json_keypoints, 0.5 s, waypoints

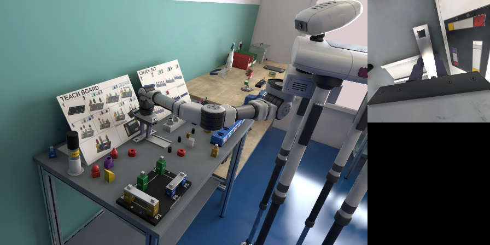R 809 163 902, 0 0 -100, 97 -24 0, 28. Base. Camera 304 1162 1579, 26 -85 -47, -93 -35 12
{"arm": {"points": [808.5, 163.8, 1022.3, 785.1, 169.4, 902.3, 832.1, 157.5, 902.4]}, "base": [0.0, 0.0, 0.000]}

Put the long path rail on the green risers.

{"arm": {"points": [808.1, 164.2, 1059.5, 798.5, 166.3, 939.5, 817.9, 161.5, 939.5]}, "base": [0.1, 0.2, 0.000]}
